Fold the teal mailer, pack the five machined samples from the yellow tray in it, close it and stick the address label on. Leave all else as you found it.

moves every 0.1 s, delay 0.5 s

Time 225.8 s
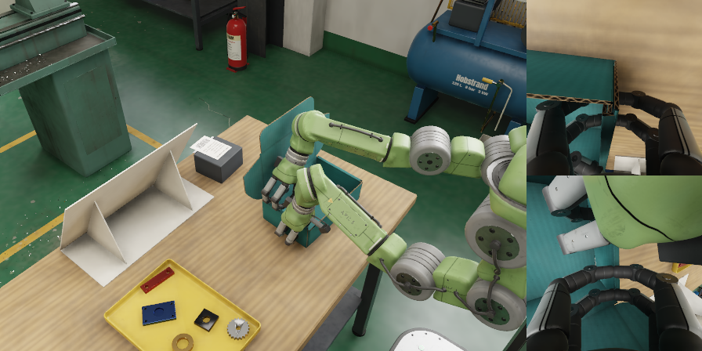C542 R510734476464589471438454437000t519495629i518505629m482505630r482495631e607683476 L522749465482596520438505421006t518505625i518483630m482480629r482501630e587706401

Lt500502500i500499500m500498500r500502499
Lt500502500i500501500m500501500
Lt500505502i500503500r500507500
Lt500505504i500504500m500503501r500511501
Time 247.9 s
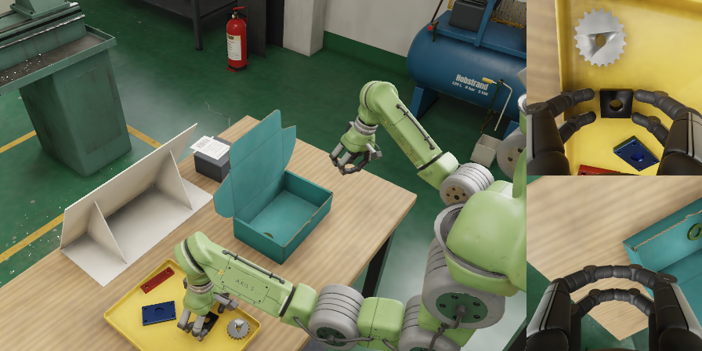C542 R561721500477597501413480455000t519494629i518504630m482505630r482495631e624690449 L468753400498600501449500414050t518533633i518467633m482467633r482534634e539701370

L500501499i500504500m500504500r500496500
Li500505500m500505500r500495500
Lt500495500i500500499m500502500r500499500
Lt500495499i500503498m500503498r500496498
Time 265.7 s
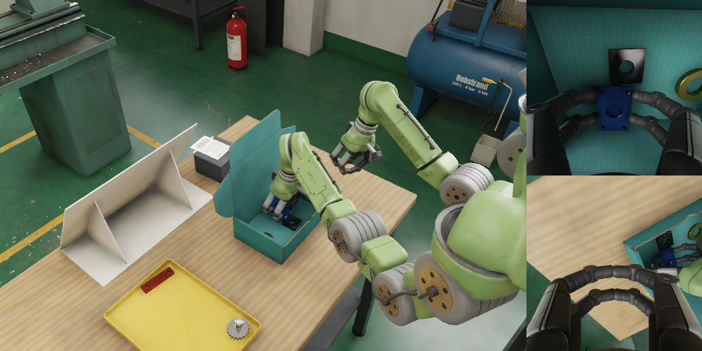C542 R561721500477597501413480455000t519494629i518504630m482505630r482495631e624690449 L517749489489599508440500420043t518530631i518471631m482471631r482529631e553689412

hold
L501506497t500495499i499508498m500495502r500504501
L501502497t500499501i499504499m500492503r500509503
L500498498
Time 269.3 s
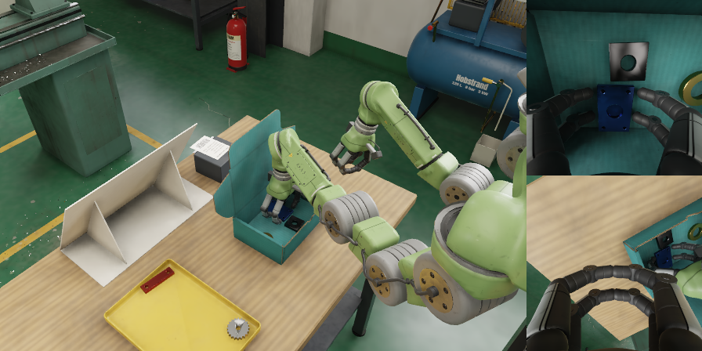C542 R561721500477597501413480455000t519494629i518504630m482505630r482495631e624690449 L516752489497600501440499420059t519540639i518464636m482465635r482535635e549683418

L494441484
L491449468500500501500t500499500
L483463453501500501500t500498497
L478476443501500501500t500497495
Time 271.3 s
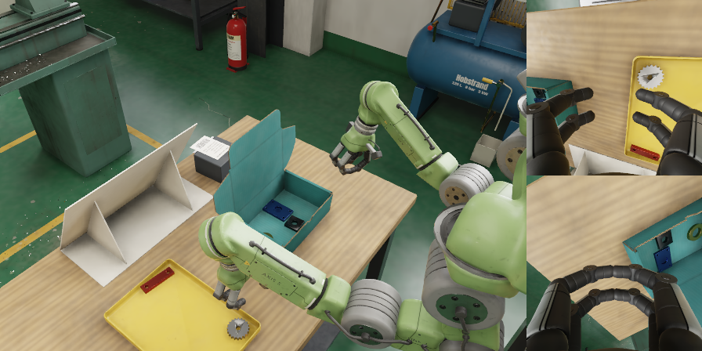C542 R561721500477597501413480455000t519494629i518504630m482505630r482495631e624691449 L493731403515596525440529426055t519535635i518464636m482465635r482535635e553691363

hold
hold
hold
L501499500
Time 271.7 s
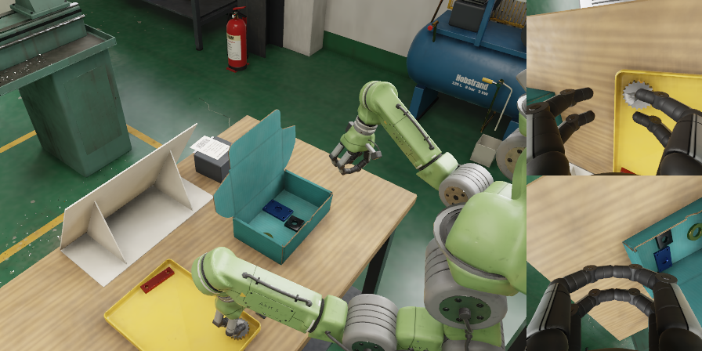C542 R561721500477597501413480455000t519494629i518504630m482505630r482495631e624691449 L493741400518595526441531426055t519535635i518464636m482465635r482535635e553696361

hold
L502499500
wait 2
L501507502
L501514503
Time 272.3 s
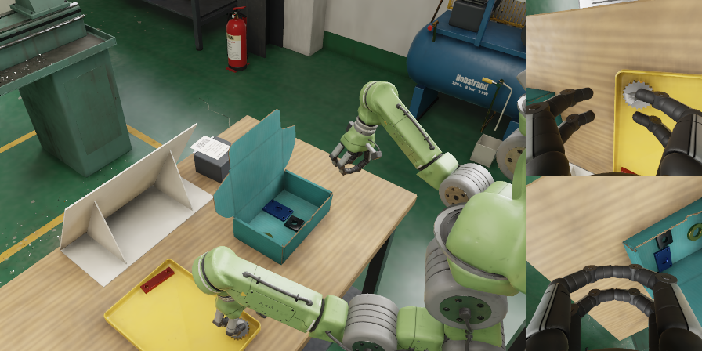C542 R561721500477597501413480455000t519494629i518504630m482505630r482495631e624691449 L493741400517595526441531426055t519535635i518464636m482465635r482535635e553696361

L502518503
L502517502
L501512500
L498505497
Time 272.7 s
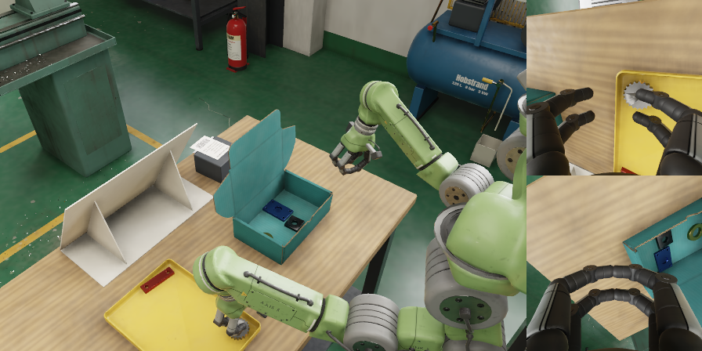C542 R561721500477597501413480455000t519494629i518504630m482505630r482495631e624691449 L493741400517595526441531426055t519535635i518464636m482465635r482535635e553696361

L494504495500500500500r500502501
L490503493t500503502
L488503491t499504502r500505502
L488502490t499505503
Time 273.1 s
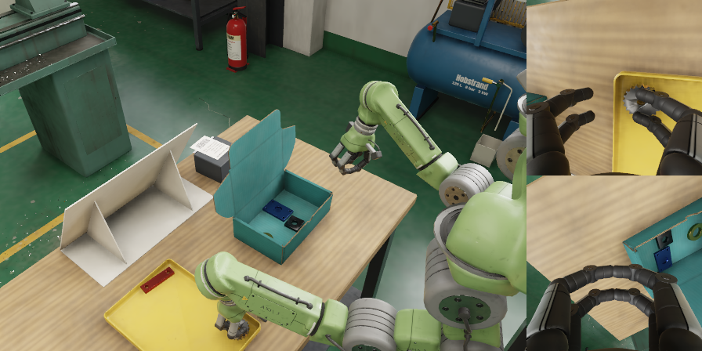C542 R561721500477597501413480455000t519494629i518504630m482505630r482495631e624690449 L493747401517595525440531426053t519534634i518464636m482465635r482534634e554701362

L491502491r500506502
L495500494t500506503r500503501
L498494497t500507502r500500499
L498488497499500501500t500508502r500498499
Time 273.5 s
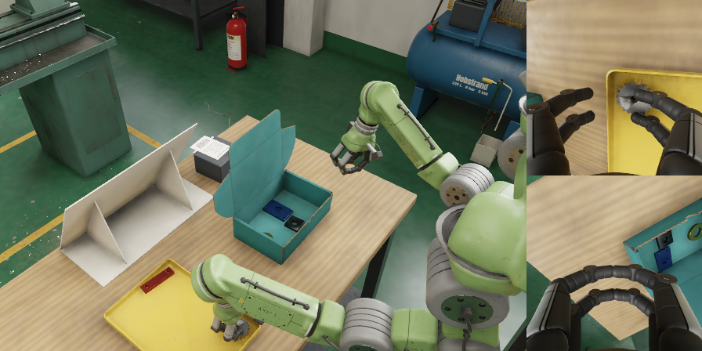C542 R561721500477597501413480455000t519494629i518504630m482505630r482495631e624691449 L490748400517595525440530426052t519532634i518464636m482465635r482532634e552701362

L496491494494500506500
L494498490487500510500t500498499
L492503487484500513500t500496499
L492503487484500513500
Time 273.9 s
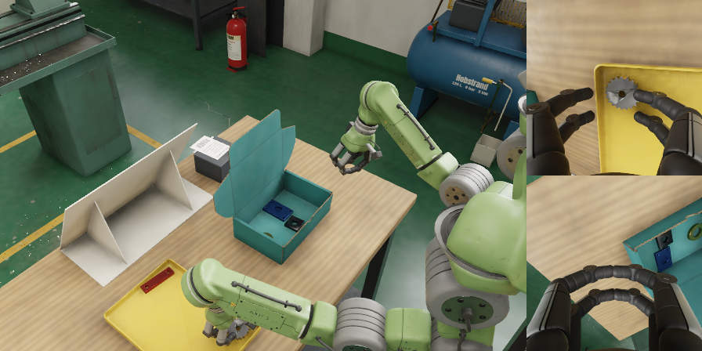C542 R561721500477597501413480455000t519494629i518504630m482505630r482495631e624691449 L487747397517595525440530426055t518535636i518464636m482465635r482537636e548699362

L495502492489500509500
L498500497
hold
hold
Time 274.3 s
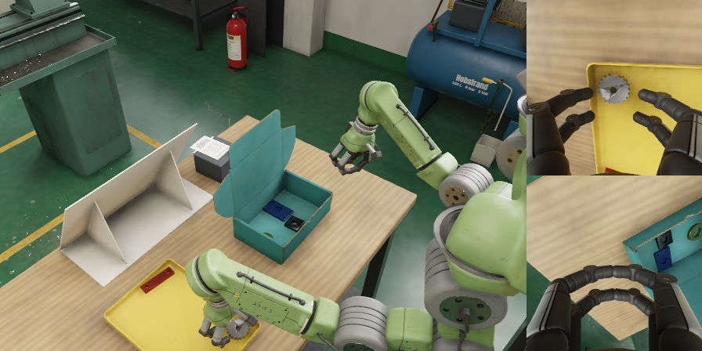C542 R561721500477597501413480455000t519494629i518504630m482505630r482495631e624691449 L484746394508599514438516423057t518538636i518465636m482465635r482536635e550700362

L502488499502500502500t500501502i500497504m500497504r500503504
L504479497504500505500t500507510i500495510m500496510r500504510
Re499499501 L507481495507500509500t500514511i500488510m500490510r500510510e519509491
L510491493509500512500t501514507i500486506m500486507r500514507
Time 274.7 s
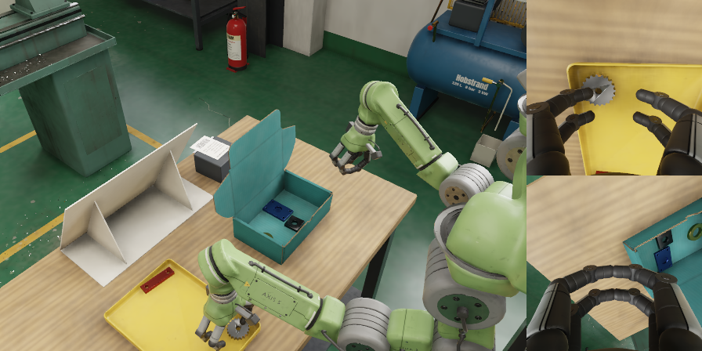C542 R561721500477597501413480455000t519494629i518504630m482505630r482495631e624691449 L482747391498600501438500422055t518536636i518465636m482465635r482535635e552703364

L510502493510500512500
L508509493509500511500t500503500
Lt500502500
L502503498502500502500
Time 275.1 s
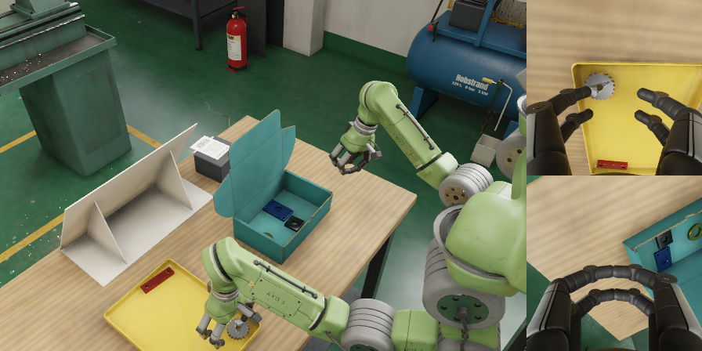C542 R561721500477597501413480455000t519494629i518504630m482505630r482495631e624690449 L483741390491599506438499422070t518544645i518457644m482458644r482542644e556704362

hold
hold
L501505497
L502510495
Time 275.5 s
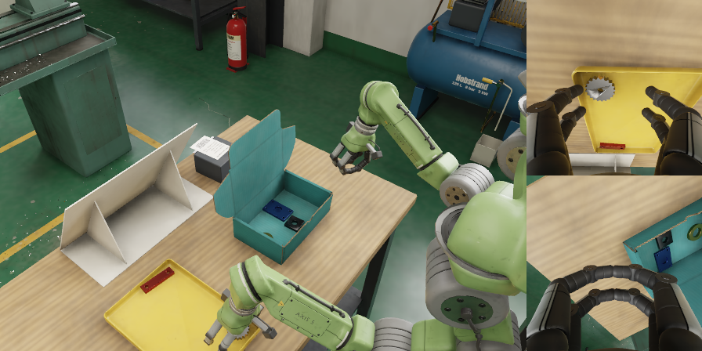C542 R561721500477597501413480455000t519494629i518504630m482505630r482495631e624690449 L486743388477596518438499422089t518552647i518447646m482448647r482552647e567712357

L503512496
L502510498
L500506499
L498502499
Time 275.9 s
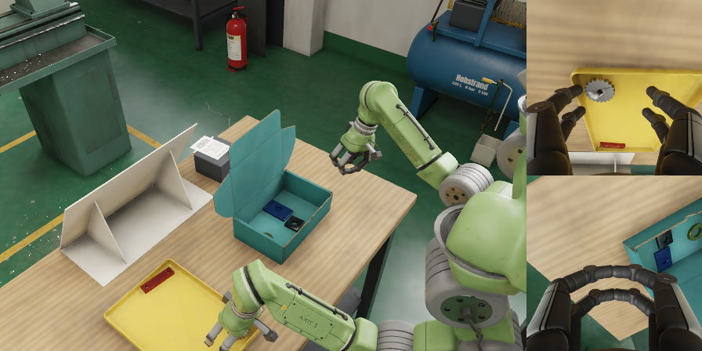C542 R561721500477597501413480455000t519494629i518504630m482505630r482495631e624690449 L485744387477596518438500422090t519553647i518447646m482448647r482552647e568712357

L494500498
L490499497
L487499496
L486499495
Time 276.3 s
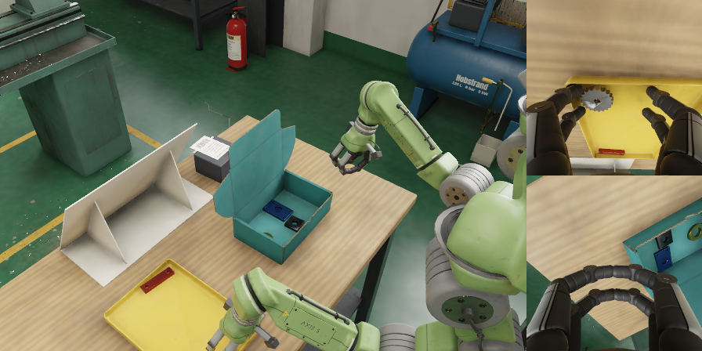C542 R561721500477597501413480455000t519494629i518504630m482505630r482495631e624690449 L486748386477596518438500422090t519553647i518447646m482448647r482552647e569714356

L486499495i500501501
L488498496500500501500
L494494498
L500490499
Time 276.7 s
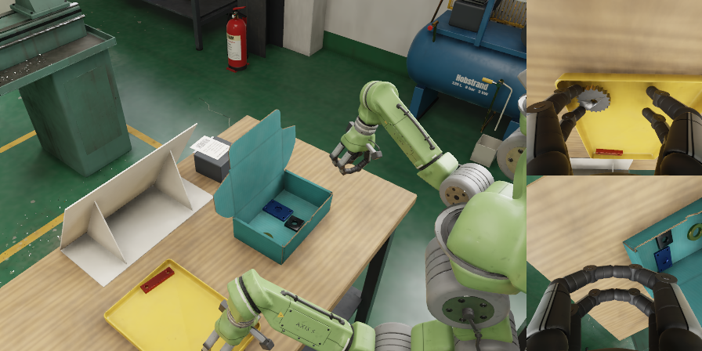C542 R561721500477597501413480455000t519494629i518504630m482505630r482495631e624690449 L482748385477596518438500422091t519553647i518446646m482448647r482552647e566713357

L503491500i500501500
hold
hold
hold
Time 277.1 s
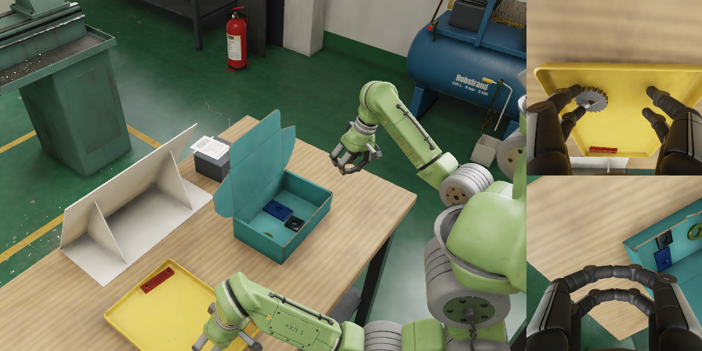C542 R561721500477597501413480455000t519494629i518504630m482505630r482495631e624690449 L477747384477595518438500422091t519553647i518446647m482448647r482552647e561713357

L501497504498497495500t500497500i500502500m500502500r500498500
L501495509495494491500t500491500i500507500m500508500r500492500
L501496513493493489500t500488496i500511496m500511496r500488495
L502501514493492489500t500491495i500511493m500511493r500488492
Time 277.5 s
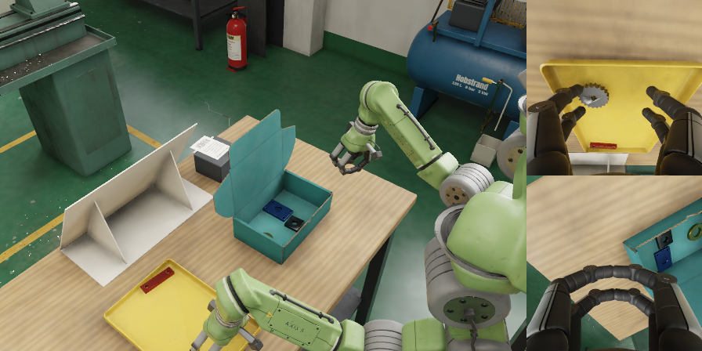C542 R561721500477597501413480455000t519494629i518504630m482505630r482495631e624690449 L478745384476595518438499422090t519553647i518447647m482448647r482552647e561712357

L502505515492492489500t500494494i500510490m500508492r500492492
L503506514493492490500t500495493i500505493m500505493r500496493
L502503508495495494500t500495493i500504493m500504493r500497494
Li500502496r500498496
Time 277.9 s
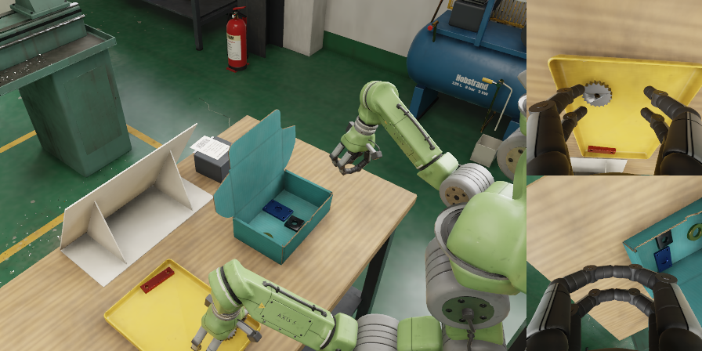C542 R561721500477597501413480455000t519494629i518504630m482505630r482495631e624690449 L478744387485598511443501418074t519545646i518454646m482455646r482545646e556708360

Li500501498
Lt500499501i500503499m500503499r500497499
L501499500501497500500t500502502i500499500m500500501r500499500
L501500501500485500500t500499500i500501500m500502500r500498500
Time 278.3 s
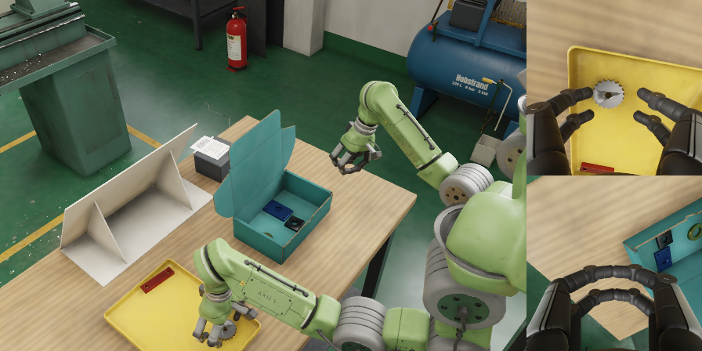C542 R561721500477597501413480455000t519494629i518504630m482505630r482495631e624690449 L479746392498600501452500412055t519536637i518465636m482464636r482536636e549702365

L502501501500471500500t500499498i500499500m500499500r500501500
L502501501500462500500
L503501501500460500500
L503501501500461501500e502497500
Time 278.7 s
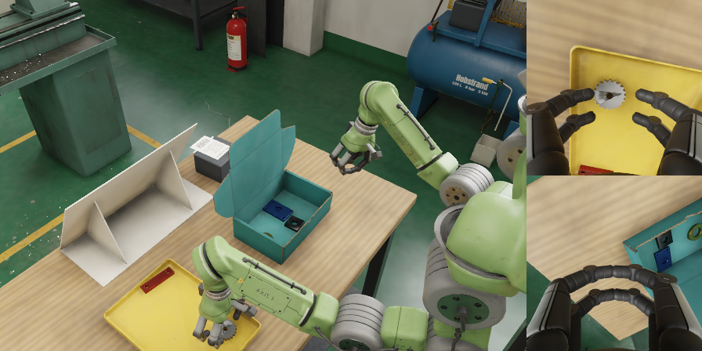C542 R561721500477597501413480455000t519494629i518504630m482505630r482495631e624690449 L479746392498600501453500412052t519535636i518467633m482467634r482533634e549702365

L502501500500462501500
L502501501500461500500
L502501501500461500500
L501502502500461500500
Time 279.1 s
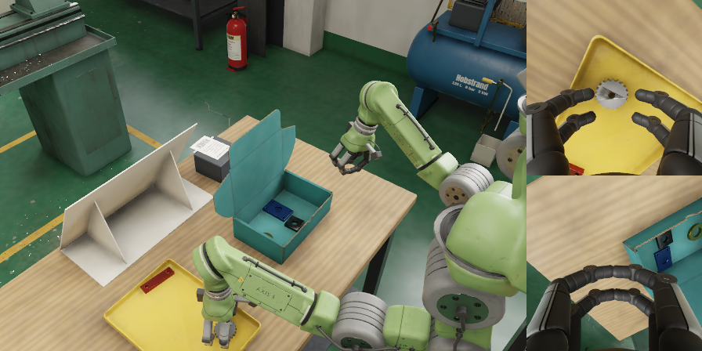C542 R561721500477597501413480455000t519494629i518504630m482505630r482495631e624690449 L478747393498600500499500400052t519534634i518466634m482466634r482534634e550699365

L501504501501463500500
L502511500500476500500
L502518500
L501514500
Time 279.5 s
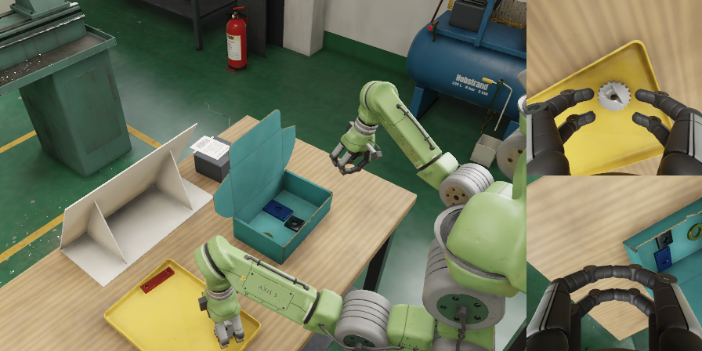C542 R561721500477597501413480455000t519494629i518504630m482505630r482495631e624690449 L478748393498600498552499414052t519534634i518466634m482466634r482534634e551697365

L501505500
hold
hold
L501502499t500498497i500503497m500503497r500497497
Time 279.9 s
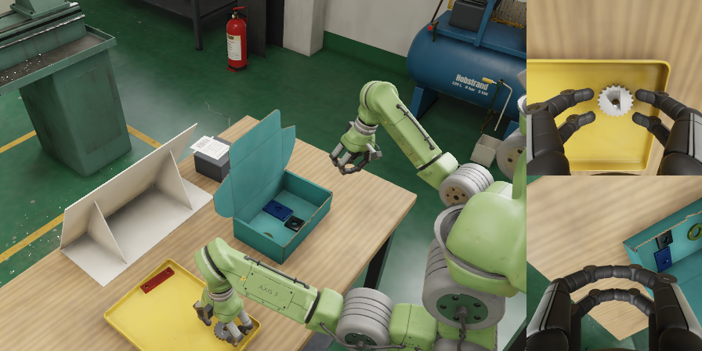C542 R561721500477597501413480455000t519494629i518504630m482505630r482495631e624690449 L478752393499600497578499438052t519534634i518466634m482466634r482534634e551697365

L501503499t500495497i500505497m500505497r500495497
L501503499i500505498
L501502500i500505499m500504499r500496499
Li500505500m500505500r500495500
Lt500499500i500505500m500505500r500499500
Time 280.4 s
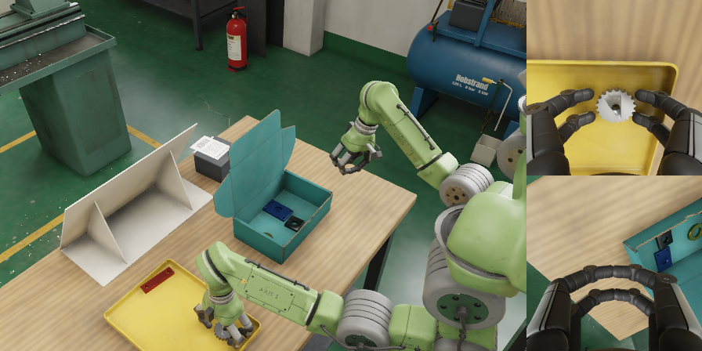C542 R561721500477597501413480455000t519494629i518504630m482505630r482495631e624690449 L478753393499600498578499437052t519534634i518466633m482466633r482534634e551698365

Lt500494500i500504500m500505500r500501500
Lt500495500i500499500m500499500
Lt500500499i500501500m500501500r500499500
L501498499t500498498i500506498m500506498r500493498
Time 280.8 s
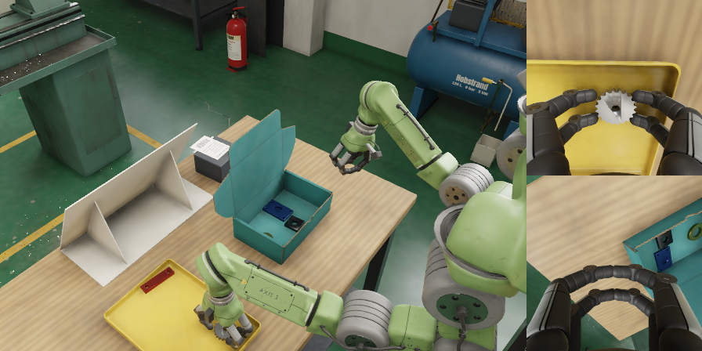C542 R561721500477597501413480455000t519494629i518504630m482505630r482495631e624690449 L478754393499600498578499437041t519529631i518472630m482471630r482529630e551698365

L500493499t500495497i500512496m500512496r500488496
L500484499t500492497i500513495m500514495r500487495
L501474501t500493498i500511496m500511496r500489496
L504461507501500501500t500494498i500509496m500509496r500490497e498485503
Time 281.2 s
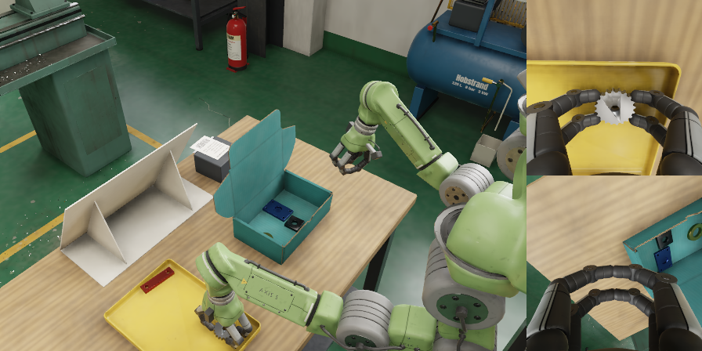C542 R561721500477597501413480455000t519494629i518504630m482505630r482495631e624690449 L478754393499600497578499437037t519527631i518474630m482474630r482529630e551698365

L506450515t500493497i500510495m500511495r500489496e496483506
L506450526501499501500t500492497i500512495m500512495r500488495e492485511
L506457536501499502500r500487495e490485516
Re499501500 L510467546502499502500e494484519
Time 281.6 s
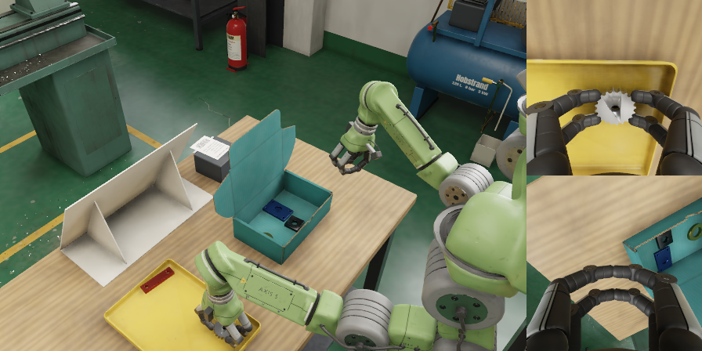C542 R561721500477597501413480455000t519494629i518504630m482505630r482495631e624690449 L478750393499600498578499437036t519528630i518475630m482475630r482528630e551696365

L515474552e495488521
L520485554501500501500
L523491555501500501500
L524494553
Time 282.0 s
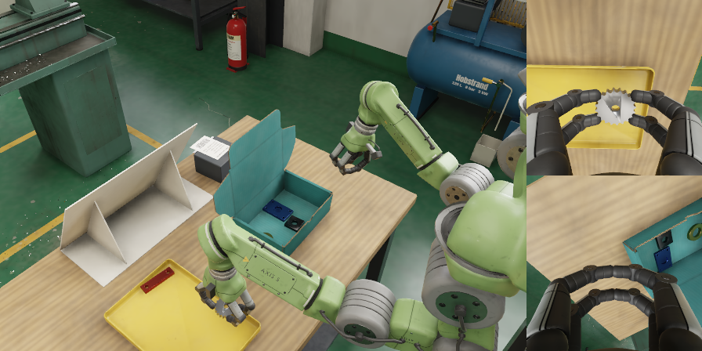C542 R561721500477597501413480455000t519494629i518504630m482505630r482495631e624690449 L480732400497600499578502438036t519527631i518475630m482475630r482528630e549690369

L524496551501499500500
L524499550
L525502549
L528503548
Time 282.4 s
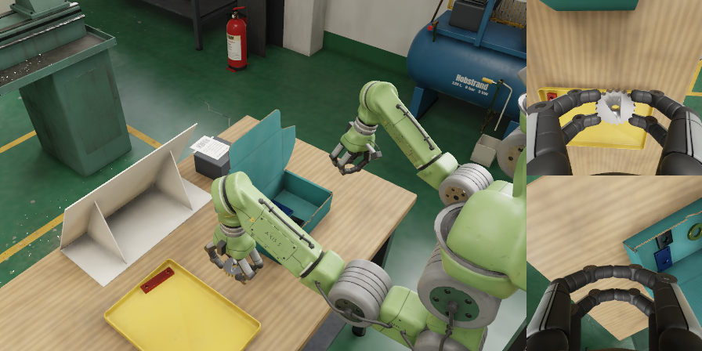C542 R561721500477597501413480455000t519494629i518504630m482505630r482495631e624691449 L485723422495600500579504438036t519527631i518475630m482475630r482528630e549686378

L530503548501500499500
L530501549500500499500
L530500550500500499500
L532499550500500499500e505490533
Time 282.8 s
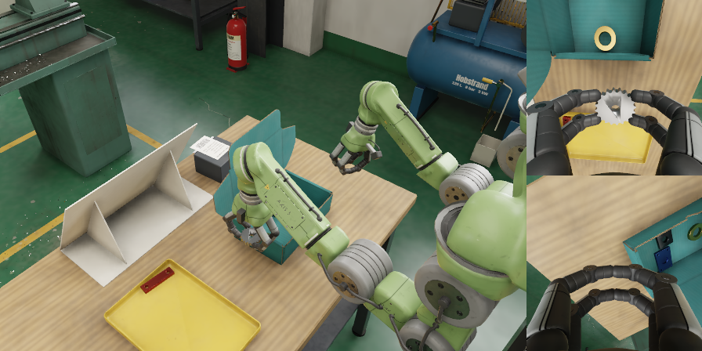C542 R561721500477597501413480455000t519494629i518504630m482505630r482495631e624691449 L495723443495600500579504439036t519527631i518475630m482475630r482528630e549682388

Re499500501 L534499548e506492534
Re499498501 L533502547500500499500e506492535
L531506546e506489535
Re499499501 L527519540501500499500e505495532
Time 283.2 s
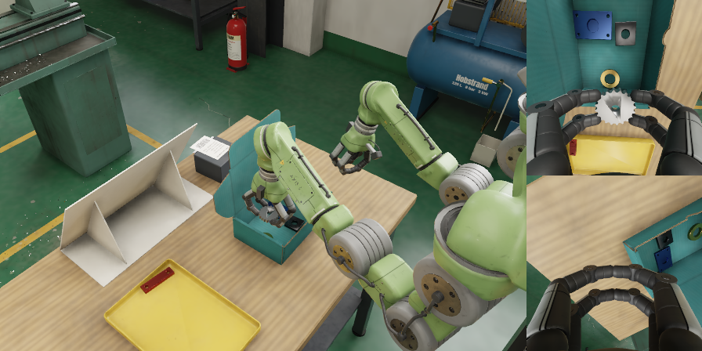C542 R561721500477597501413480455000t519494629i518504630m482505630r482495631e624691449 L507724463496600499580503439036t519527631i518475630m482475630r482528630e551678400

Re499499501 L523528533501500499500e505501526
L513522518501500499500
L504508506
hold
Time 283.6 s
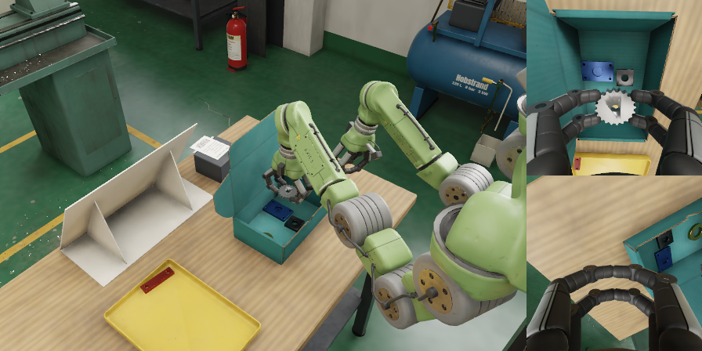C542 R561721500477597501413480455000t519494629i518504630m482505630r482495631e624690449 L520725484498600497580500440036t519527631i518475630m482475630r482528630e554673415

hold
hold
hold
hold
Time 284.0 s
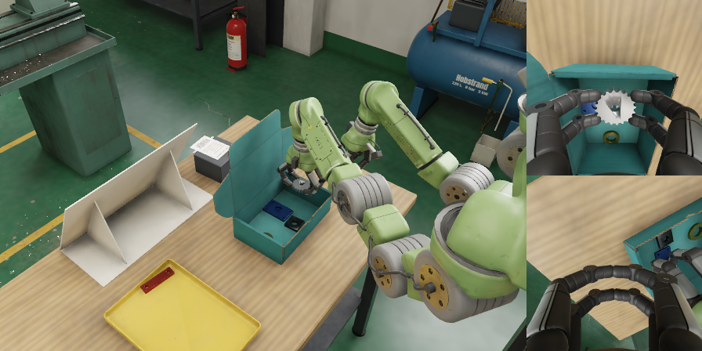C542 R561721500477597501413480455000t519494629i518504630m482505630r482495631e624690449 L528734496499600497580499440036t519527631i518475630m482475630r482528630e555673422

L499499498
hold
hold
hold
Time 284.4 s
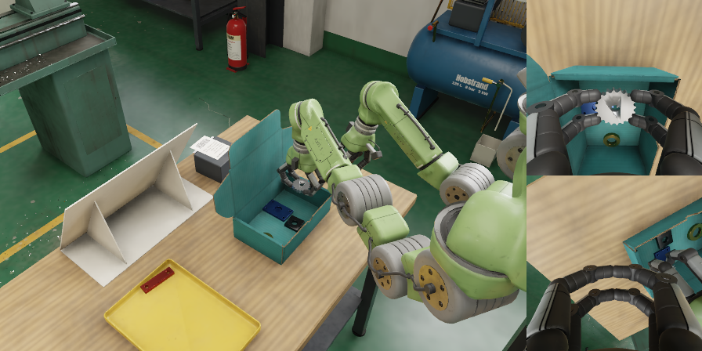C542 R561721500477597501413480455000t519494629i518504630m482505630r482495631e624690449 L528734495499600498580499440036t519527631i518475630m482475630r482528630e555674422

hold
L501511499
L502524499
L501531498
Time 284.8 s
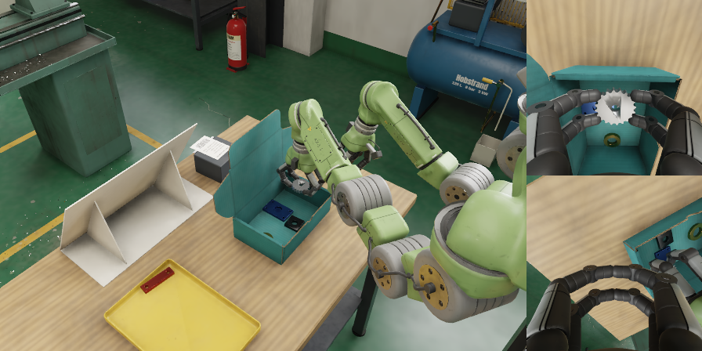C542 R561721500477597501413480455000t519494629i518504630m482505630r482495631e624690449 L527734495499600498580500440036t519527631i518475630m482475630r482528630e555674422

L500529498
L500529499
L501527499
L501518499
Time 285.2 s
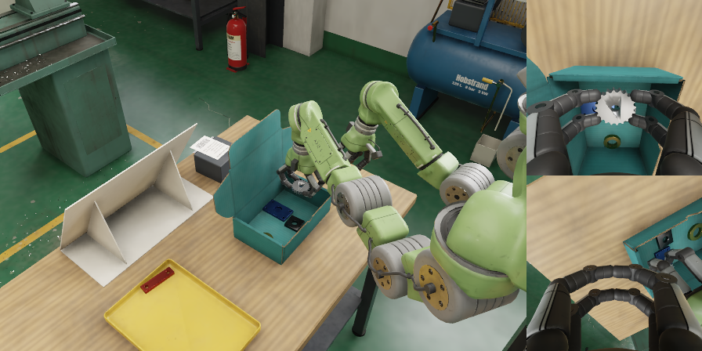C542 R561721500477597501413480455000t519494629i518504630m482505630r482495631e624690449 L528739495499600497580499440036t519527631i518475630m482475630r482528630e555676422

L501509498
hold
L500500498
hold
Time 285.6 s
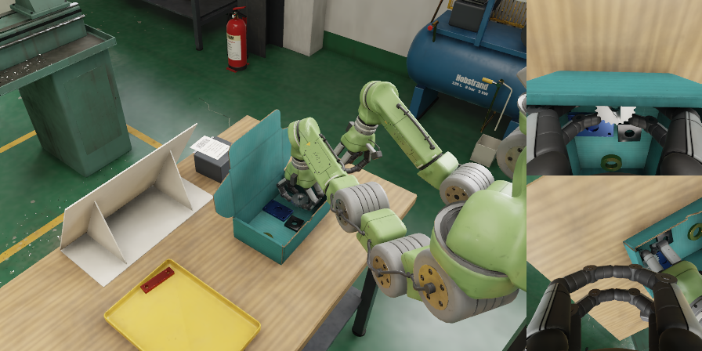C542 R561721500477597501413480455000t519494629i518504630m482505630r482495631e624690449 L528751496499600497580499440036t519527631i518475630m482475630r482528630e555680423

hold
hold
hold
L501498498
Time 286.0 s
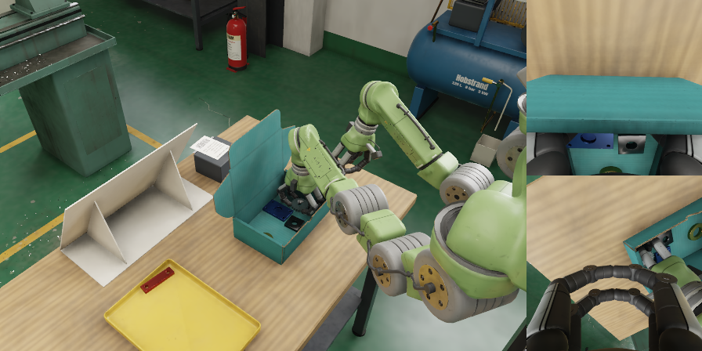C542 R561721500477597501413480455000t519494629i518504630m482505630r482495631e624690449 L528754496499600498580500440036t519527631i518475630m482475630r482528630e555681423

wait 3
Lt500496499i500507498m500507498r500493498
Lt500500499i500501500m500501500r500499500
Lt500501500i500499500m500499500r500501500
Lt500502500i500498500m500498500r500502500
Lt500503500i500497500m500497500r500502500
Lt500503500i500497500m500497500r500503500
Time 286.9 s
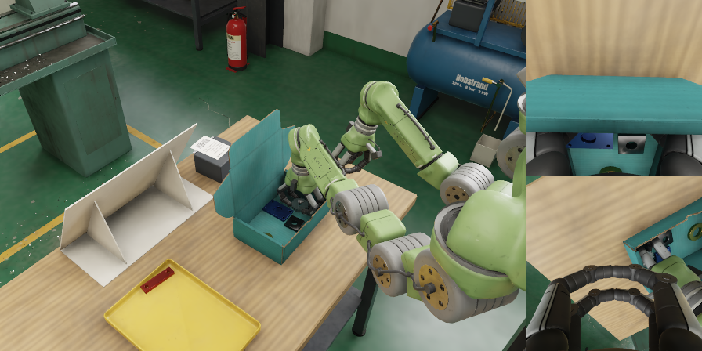C542 R561721500477597501413480455000t519494629i518504630m482505630r482495631e624690449 L528754496499600498580500440036t519527631i518475630m482475630r482528630e555681422

Lt500504501i500494501m500494501r500505503
Lr500503502
Li500496501r500501500
hold
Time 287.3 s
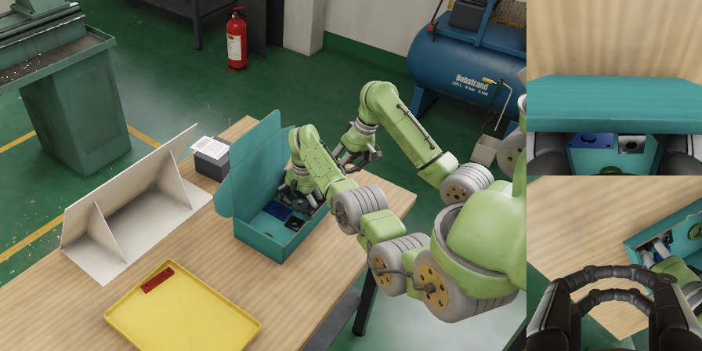C542 R561721500477597501413480455000t519494629i518504630m482505630r482495631e624690449 L528754496499600498580500440040t519529631i518473631m482473631r482530631e555681422

hold
hold
L500472498
L499446496500501500500
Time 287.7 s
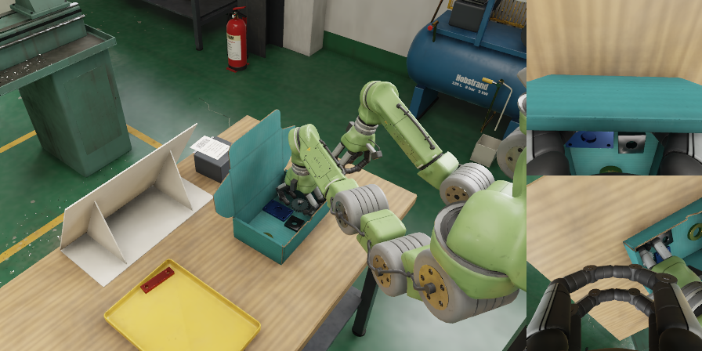C542 R561721500477597501413480455000t519494629i518504630m482505630r482495631e624690449 L528754496499600498580499440050t519533632i518467632m482468632r482533632e555681422

L493437486501505501500e498487490
L485450471500510501500
L474463457500515501500
L466474449500519501500
L464482446500522502500
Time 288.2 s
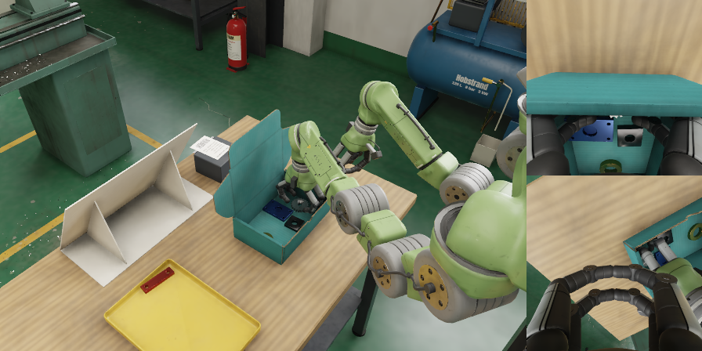C542 R561721500477597501413480455000t519494629i518504630m482505630r482495631e624690449 L528744495499600498579500439050t519533632i518467632m482468632r482533632e555678421

L465486446500524503500
L464489445500525504500
L462491446500527505500e492517469
L460494447500529507500
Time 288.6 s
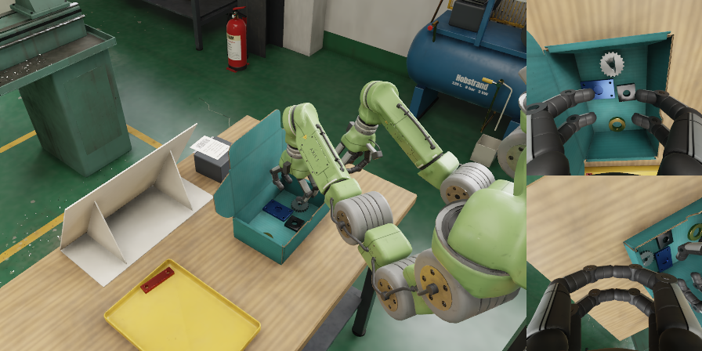C542 R561721500477597501413480455000t519494629i518504630m482505630r482495631e624690449 L519727481496600501566503425050t519533632i518467632m482467632r482533632e553680410

L460498448501531509500
L460499451501532511500
L460501454500532513500
L455502459499531515500
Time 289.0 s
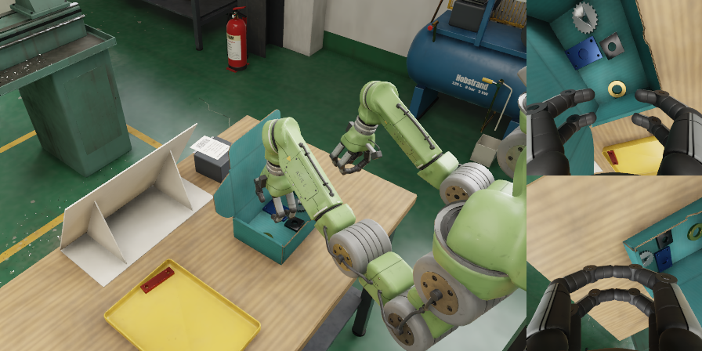C542 R561721500477597501413480455000t519494629i518504630m482505630r482495631e624690449 L504722460491600505536508407050t519533632i518467632m482467632r482533632e551686395

L449504464499528516500
L444506472499523516500
L442508480499519516500
L440510489499515515500
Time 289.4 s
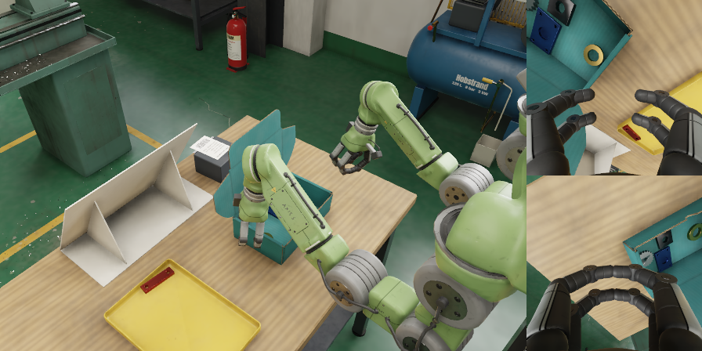C542 R561721500477597501413480455000t519494629i518504630m482505630r482495631e624690449 L488722441481597513491512401050t519533632i518467632m482467632r482533632e549696383

L439512495499512515500
L439518499499509514500
L442525503499508513500
L450534508500506511500
